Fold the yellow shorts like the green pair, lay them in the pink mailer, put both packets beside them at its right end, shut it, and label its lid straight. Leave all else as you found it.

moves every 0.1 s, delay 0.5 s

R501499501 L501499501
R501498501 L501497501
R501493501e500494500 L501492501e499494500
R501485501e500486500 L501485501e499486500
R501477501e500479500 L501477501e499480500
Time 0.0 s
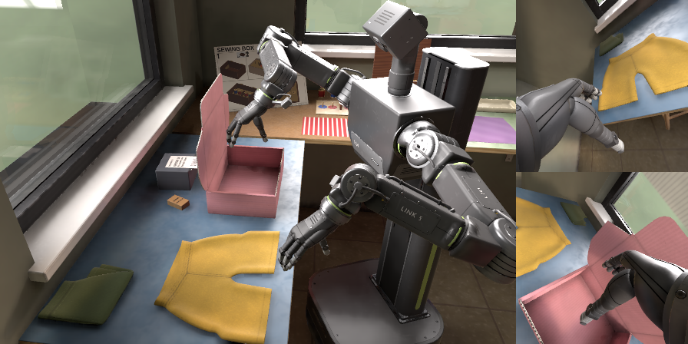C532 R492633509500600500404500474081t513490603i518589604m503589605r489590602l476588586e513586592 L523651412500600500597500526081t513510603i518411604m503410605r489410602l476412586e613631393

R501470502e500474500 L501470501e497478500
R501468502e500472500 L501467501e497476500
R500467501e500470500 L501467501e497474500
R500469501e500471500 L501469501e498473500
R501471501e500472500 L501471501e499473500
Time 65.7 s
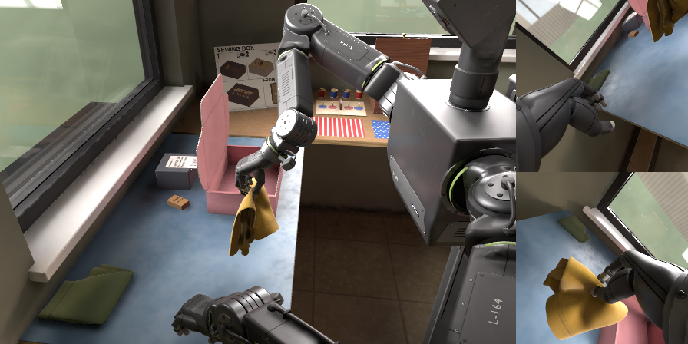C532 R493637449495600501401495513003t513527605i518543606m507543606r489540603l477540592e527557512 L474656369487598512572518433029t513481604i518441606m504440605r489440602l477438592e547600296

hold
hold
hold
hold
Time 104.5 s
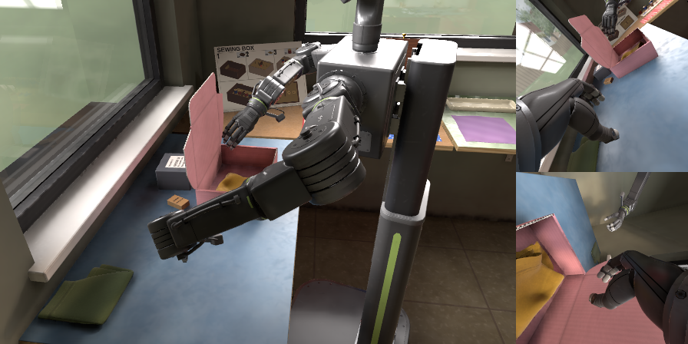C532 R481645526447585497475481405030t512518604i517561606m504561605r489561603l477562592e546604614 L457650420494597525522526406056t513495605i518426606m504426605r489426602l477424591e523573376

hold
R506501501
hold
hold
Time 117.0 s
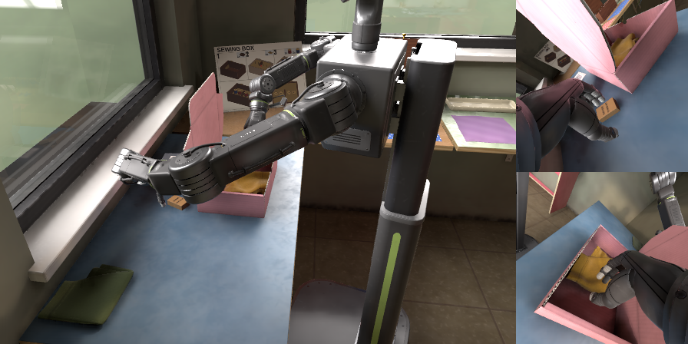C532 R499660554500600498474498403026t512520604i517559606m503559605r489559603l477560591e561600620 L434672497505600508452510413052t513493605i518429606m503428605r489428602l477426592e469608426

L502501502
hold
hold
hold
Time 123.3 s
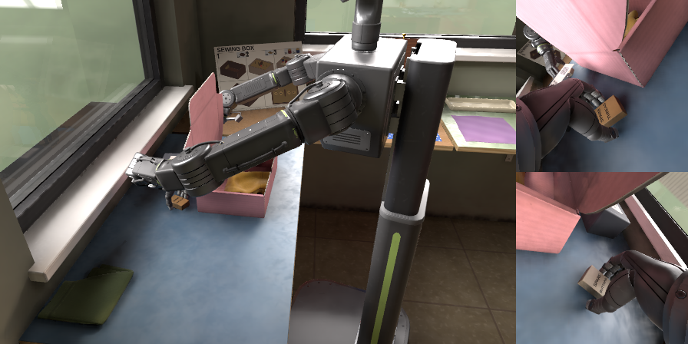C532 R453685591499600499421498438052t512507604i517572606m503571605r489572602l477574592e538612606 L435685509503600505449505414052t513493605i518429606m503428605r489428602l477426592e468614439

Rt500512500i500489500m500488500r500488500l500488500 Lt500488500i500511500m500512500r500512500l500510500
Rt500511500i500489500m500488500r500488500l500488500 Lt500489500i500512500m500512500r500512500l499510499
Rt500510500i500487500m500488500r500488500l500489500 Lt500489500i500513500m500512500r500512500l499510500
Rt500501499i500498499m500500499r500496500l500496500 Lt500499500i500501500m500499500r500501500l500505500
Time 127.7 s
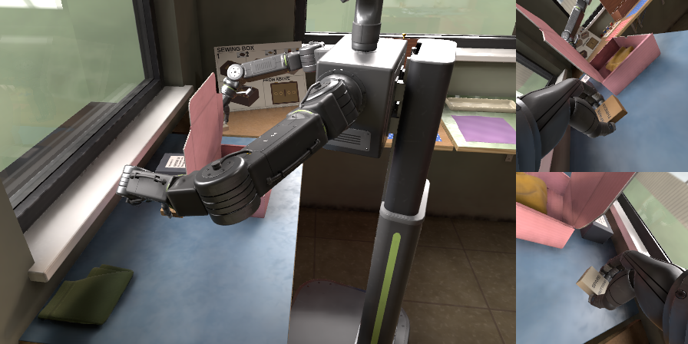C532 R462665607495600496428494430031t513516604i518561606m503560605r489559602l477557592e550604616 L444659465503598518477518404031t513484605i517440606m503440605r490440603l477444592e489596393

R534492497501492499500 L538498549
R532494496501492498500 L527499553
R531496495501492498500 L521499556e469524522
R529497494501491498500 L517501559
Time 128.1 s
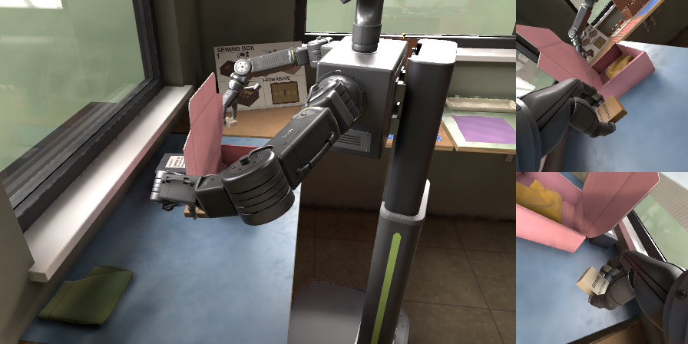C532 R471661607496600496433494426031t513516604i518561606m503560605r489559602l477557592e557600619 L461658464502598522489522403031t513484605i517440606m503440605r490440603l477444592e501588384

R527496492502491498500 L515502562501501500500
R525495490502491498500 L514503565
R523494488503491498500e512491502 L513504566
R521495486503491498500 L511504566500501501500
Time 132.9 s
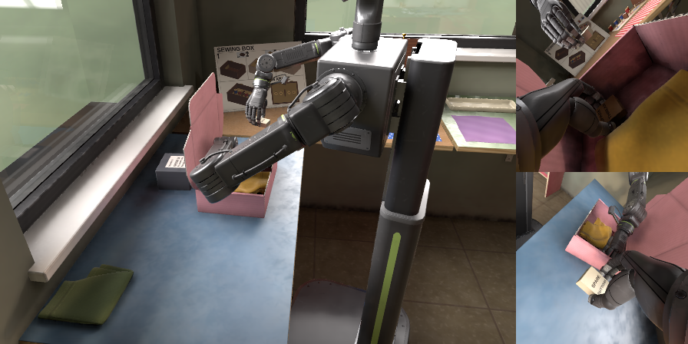C532 R500656595502600506462507408031t513516605i518561606m503560605r490559602l477557592e577594624 L481683557503597523487523404031t513483605i518440605m503440605r489441602l477445592e474628452

hold
hold
Lt500487498r500501500
L500499498t500492498i500504499m501501499r500498500l499496500
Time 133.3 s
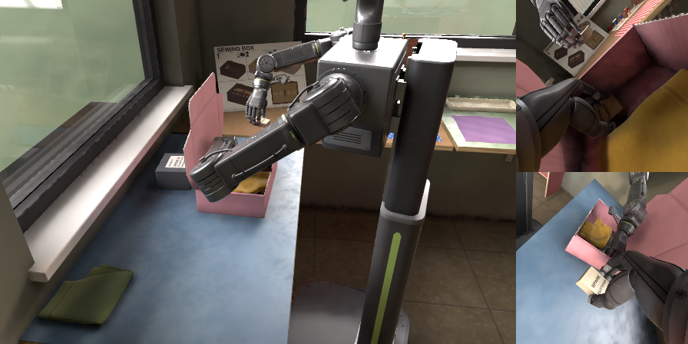C532 R500656595502600506462507408031t513516605i518561606m503560605r490559602l477557592e577594624 L481683557503597522487522403031t514483605i518440605m503440605r489441602l477445592e474627453

Lt499500500i500497500m501496500r500495500l499490500
Rr500499500 Lt499504500i500494500m500494500r500493500l500489500
Lt499505500i500494500m500494500l500491500
Lt499505500
Lt500504500i500499500m500499500
hold
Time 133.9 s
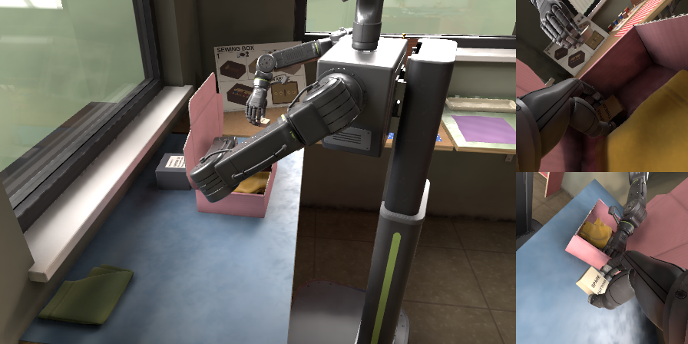C532 R500656595502600506462507408031t513516605i518561606m503560605r490559602l477557592e577594624 L481683557503597522487523403032t513484604i518439605m503439605r489439602l477442592e474627452

Lt500503500
hold
L501499498
Lm500499500
hold
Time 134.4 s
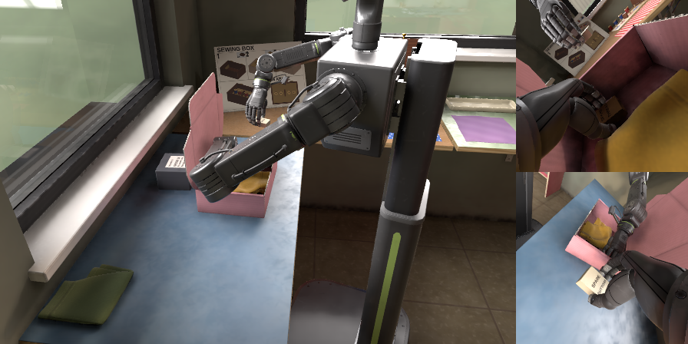C532 R500656595502600506462507408031t513517605i518561606m503560605r490559602l477557592e577594624 L481683556503597522487523403042t513488604i518433605m503434605r489433602l477431592e474627452

hold
L501496498
L501493498
L500488498t500499500
L500484497
L500480495499500500500
L501479493498500500500t500499500m500501500
L501481489497500501500
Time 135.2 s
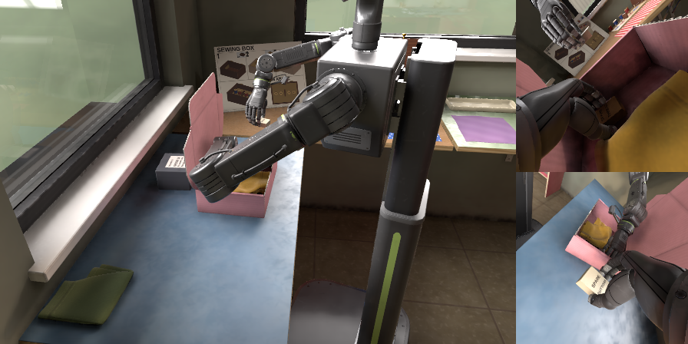C532 R500656595502600506462507408031t513517605i518561606m503560605r490559602l477557592e577594624 L481682556503597522487523403044t513490604i518433605m503433605r489433602l477431592e474627452

L501485484495499501500
L501488478494497501500
L502490473493496500500
L502491470493496500500
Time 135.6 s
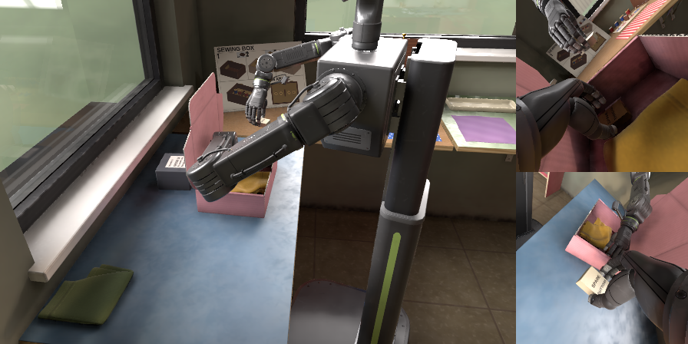C532 R500656595502600506462507408031t513517605i518561606m503560605r490559602l477557592e577594624 L481678555503598522487522403043t513489604i518433605m503433605r489433602l477431592e473626451

L502493469493496500500
L502496470493496501500
L502499471494496501500
L502504472494497500500
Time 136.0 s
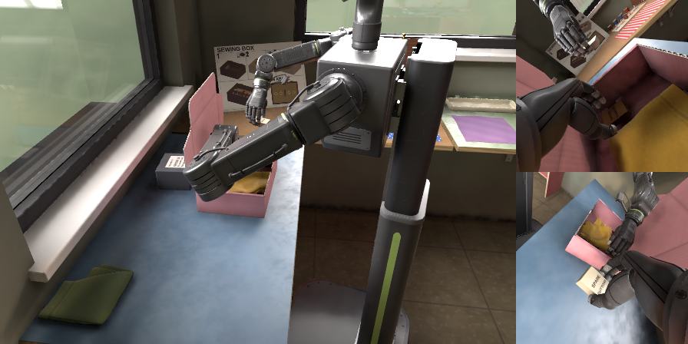C532 R500656595502600506462507408031t513517605i518561606m503560605r490559602l477557592e577594624 L481673550502599517488517402042t513488604i518433605m503434605r489433602l477431592e471623448

L501508473495497500500
L500512474495498500500
L500515475495498500500
L500517478496498500500
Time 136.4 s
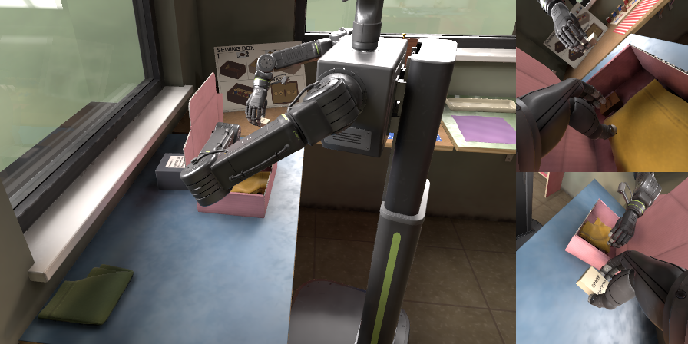C532 R500656595502600506462507408031t513517605i518561606m503560605r490559602l477557592e577594624 L482671541500600510493510401042t513488604i518433605m503434605r489433602l477431592e471621441

L500517481497498500500
L500514486
L500510491498499500500
L500506495
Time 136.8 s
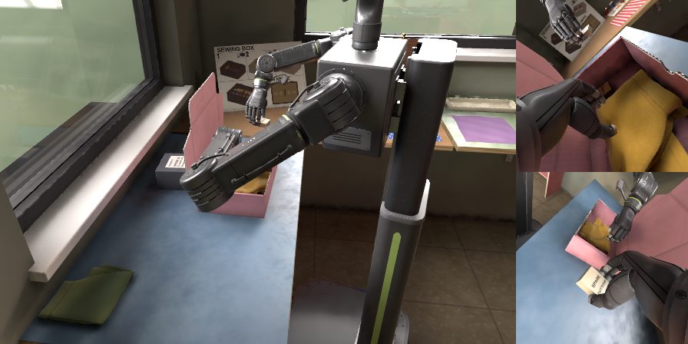C532 R500656595502600506462507408031t513517605i518561606m503560605r490559602l477557592e577594624 L482674532500600504496504400042t513488604i518433605m503434605r489433602l477431592e472621435

Rt499513498m500496499
hold
hold
hold
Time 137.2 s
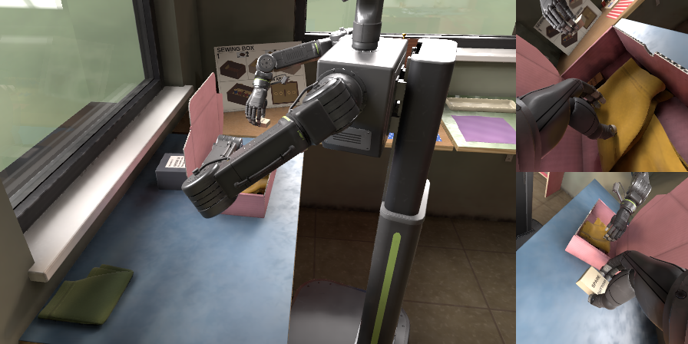C532 R500656595502600506462507408031t513517605i518561606m503560605r490559602l477557592e577594624 L482679527500600501498501400042t513488604i518433605m503434605r489433602l477431592e474621430

hold
L501501499
L501503499
hold
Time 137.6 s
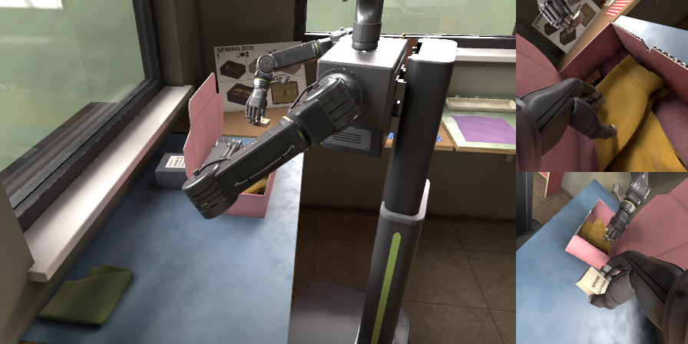C532 R500656595502600506462507408031t512517605i518561606m503560605r490559602l477557592e577594624 L481680526500600500498500400042t513488604i518433605m503434605r489433602l477431592e474622430

L501503499
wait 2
Rt501513497
L500501499
hold
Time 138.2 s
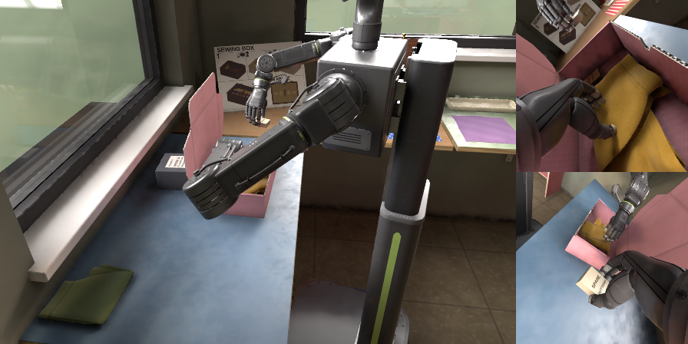C532 R500656595502600506462507408031t512517605i518561606m503560605r490560602l477557592e577594624 L482681526500600500498500400042t513488604i518433605m503434605r489433602l477431592e474622430

hold
hold
L501501499
L501502499
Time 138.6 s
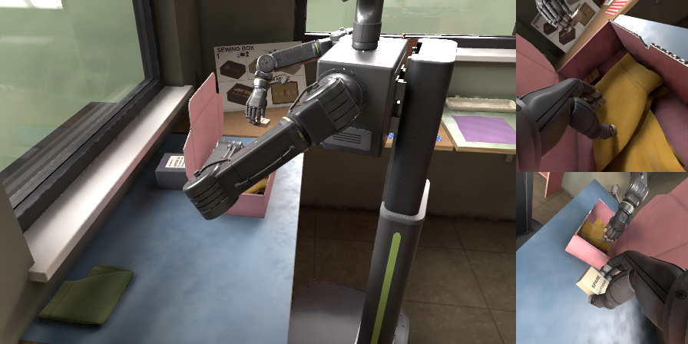C532 R500656595502600506462507408031t512517605i518561606m503560605r490560602l477557592e577594624 L482681526500600500498500400042t513488604i518433605m503434605r489433602l477431592e474622430

L501502499r500500501
hold
hold
L501501499
L500501499m500499500
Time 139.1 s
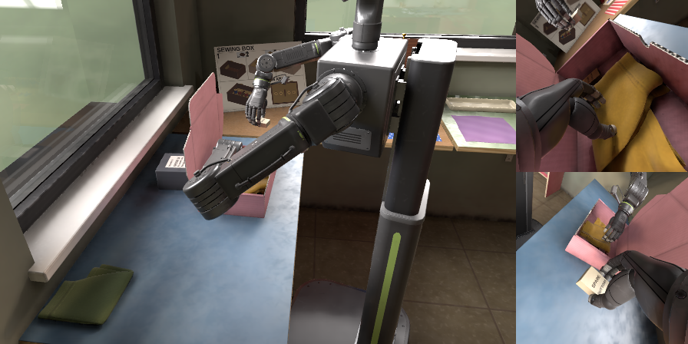C532 R500656595502600506462507408031t513517605i518561606m503560605r490560602l477557592e577594624 L482682526500600500498500400042t513488604i518433605m503434605r489433602l477431592e474622430

L498501499r500500499
L496500498
L495500498t500499500
L494500498
L494500498
L494500498
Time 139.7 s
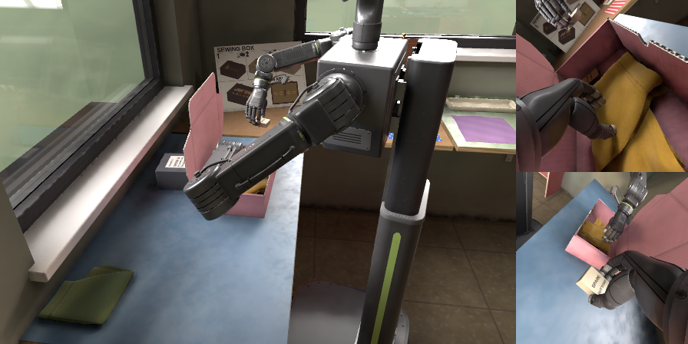C532 R500656595502600506462507408031t513517605i518561606m503560605r490560602l477557592e577594624 L482682526500600500498500400042t512488604i518433605m503434605r489433603l477431592e475623430

hold
hold
L499501499
Lt500501500i499500499
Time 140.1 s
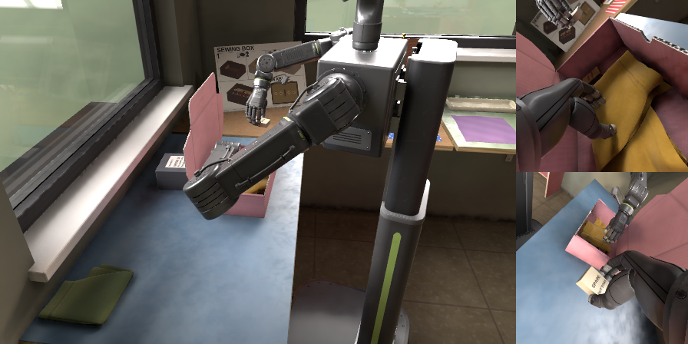C532 R500656595502600506462507408031t513517605i518561606m503560605r490560602l477557592e577594624 L480682526500600500498500400042t513488604i518433605m503433605r489432602l477431592e474622430

hold
hold
hold
Lm499500500
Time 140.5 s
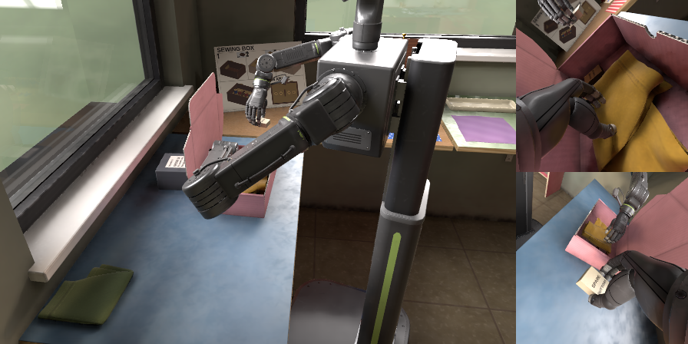C532 R500656595502600506462507408031t513517605i518561606m503560605r490560602l477557592e577594624 L479682526500600500498500400042t513487604i518433605m503433605r489432602l477431592e474622430

Lt499501500i500500501e508512498
Le518525496
Li501501501e527536496
L500500499e533541497
Li501500500m501500500e538543500
Le541543504
Li500499500e544542508
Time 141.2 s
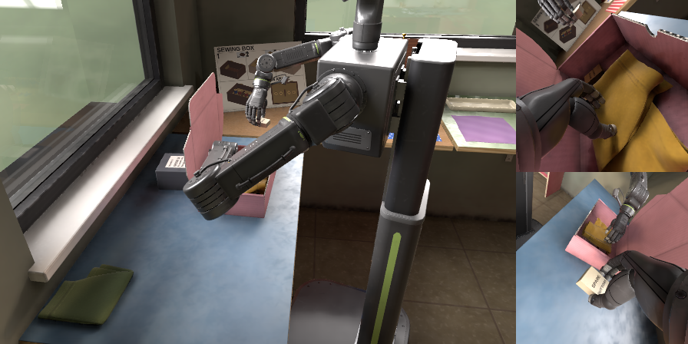C532 R500656595502600506462507408031t513517605i518561606m503560605r490560602l477557592e577594624 L479682526500600500498500400042t513488604i517433605m503433605r489433602l477431592e474622430

Lt499500500e540536510
L500500497
L500498498
L499497498i500499500
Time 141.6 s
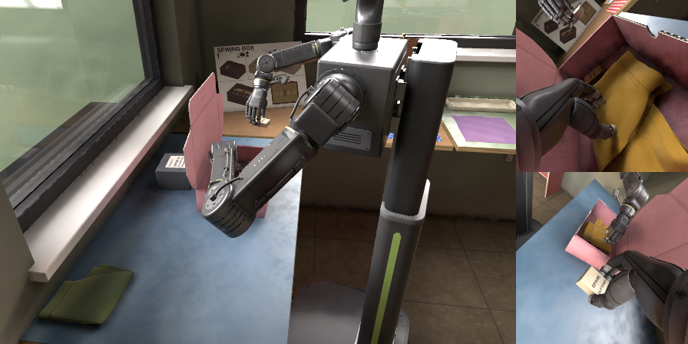C532 R500656595502600506462507408031t513517605i518561606m503560605r490560602l477557592e577594624 L479682526500600500498500400042t513488604i518434606m503434605r489433602l477431592e483634429

L500495499t499500500
L500492499
R501499498 L500489499
L500487499
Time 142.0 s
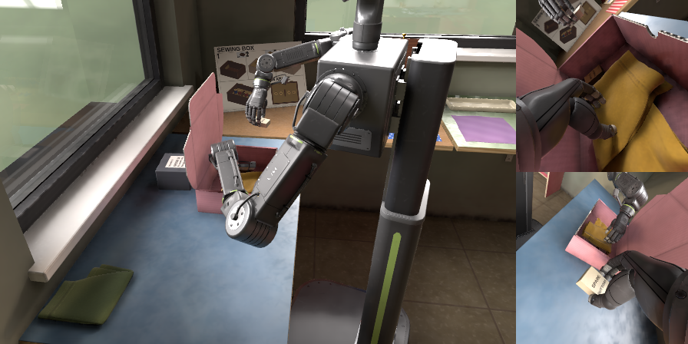C532 R500656595502600506462507408031t513517605i518561606m503560605r490560602l477557592e577594624 L479682526500600500498500400042t513488604i518434606m504434605r489433602l477431592e495645431

R501499497 L500485499t501500500
R501499496 L500483499
R501499496 L501479498
R501499495 L502475495501499500500
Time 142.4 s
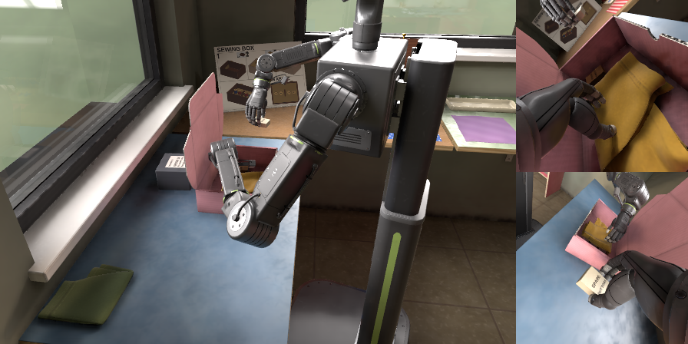C532 R500656595502600506462507408031t513517605i518561606m503560605r490560602l477557592e577594624 L478680526500600500498500400042t512488604i518433606m504433605r489433602l477431592e496646432

R501499495 L503471491502498499500e498496494
R501499494 L504467485504497497500
R501499492m500495498r499499500 L504465480505496496500
R500500490 L505466477505495495500
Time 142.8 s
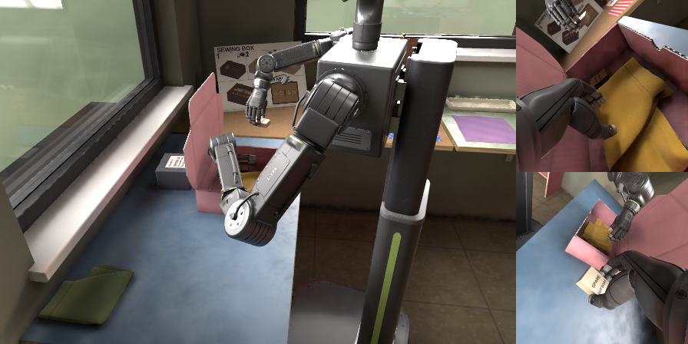C532 R500656595502600506462507408031t513517605i518561606m503560605r490560602l477557592e577594624 L478676526500600500498500400043t513488604i518433606m504433605r489433602l477431592e495645432

R500500487501499500500 L505469475506494494500
R500500485501498500500 L504473473507493493500
R500500482502497499500 L503476472508492492500
R500500479502496499500 L502479471509490491500
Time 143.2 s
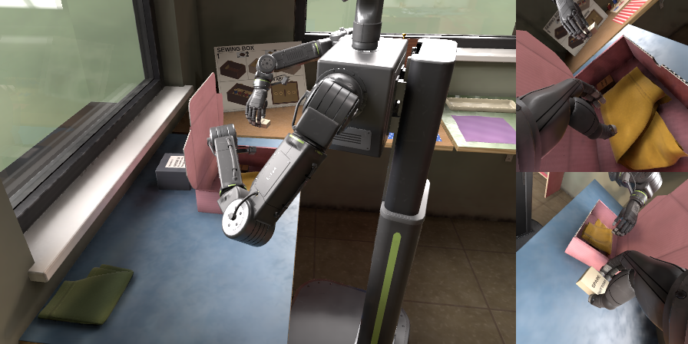C532 R500656593502600506462507408031t513517605i518561606m503560605r490560602l477557592e577594624 L479667523502600503501503400043t513488604i518433606m504433605r489433602l477431592e494643430

R500500475502496499500 L501482469510489490500
R500500472502495499500 L500484467512488489500
R500500469503495499500 L499485466513487488500e528483456
R500500468503495499500 L498485466513487488500
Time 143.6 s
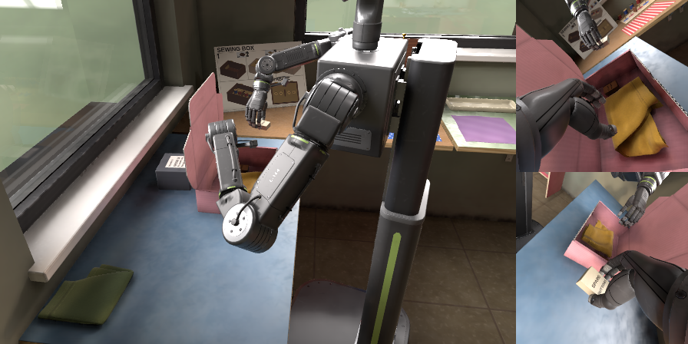C532 R500656590502600507463508407031t513517605i518561606m503560605r489560602l477557592e576594624 L480657516507599510508509401043t513488604i518433606m504433605r489433602l477431592e495641422

R500500469503495499500 L497486466513487488500
R500500469503495499500 L496486467513487488500
R500500471503495499500e480500496 L496487468512487488500
R500500473503495499500 L496488470512487488500
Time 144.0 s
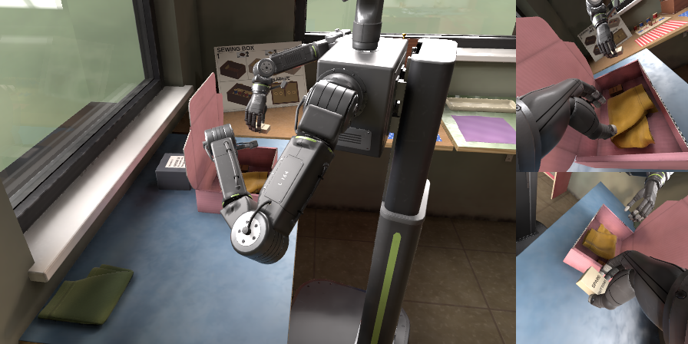C532 R500657582503599510468510406031t513517605i518561606m503560605r489560602l477557592e573595623 L481651506516596522521519404043t513488604i518433606m504433605r489433602l477431592e500636409

R500500476503496499500 L496489470513487488500
R501501478502496500500 L495490470513486487500
R502502480502497500500 L494491470514485487500
R502503481502497500500 L493493471514484487500
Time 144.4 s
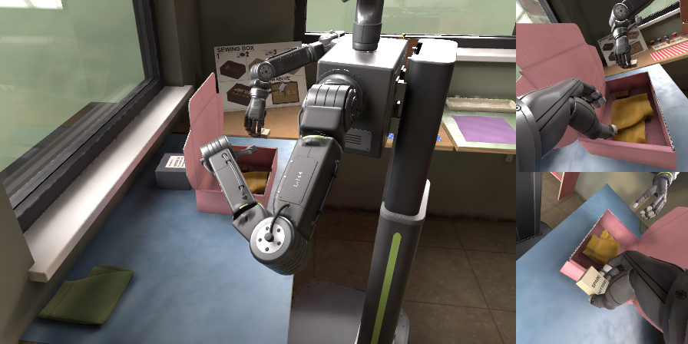C532 R500657572504599514473514405031t513517605i518561606m503560605r489560602l477557592e567596622 L480646497524589539537528412043t513488604i518433606m504433605r489433602l477431592e510630396

R502505482503497500500 L493493472515484487500
R501507482503497499500 L492494473515484486500
R501509483503497499500 L492494474515485486500
R501511484503498499500 L491494476515485486500
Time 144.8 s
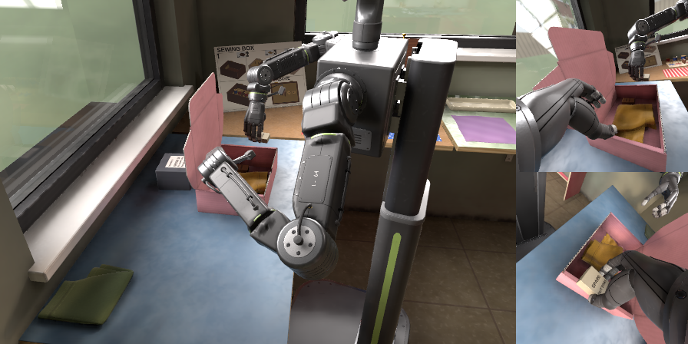C532 R499657565504599517478517404031t513517605i518561606m503560605r489560602l477557592e561596621 L479642488529579554553534423043t513488604i518433606m504433605r489433602l477431592e522625388

R501512485503498500500 L492493479515485486500
R501513487 L493494482514485487500
R502514489502498500500 L493495485514486487500
R502514492 L493496488513486488500
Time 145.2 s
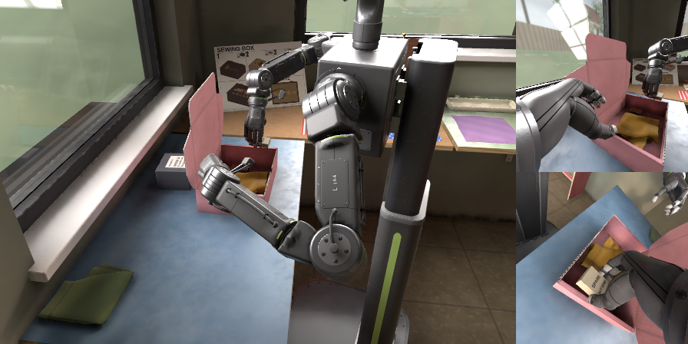C532 R500659559504598520481520404031t513517605i518561606m503560605r489560602l477557592e557597620 L476639480528565571571536439043t513488604i518433606m504433605r489433602l477431592e536629389

R501514495 L493496489513487488500
R501514498e495504497 L492495490513487489500
R501514499 L491495491513487489500
R500514499 L489495491513487489500
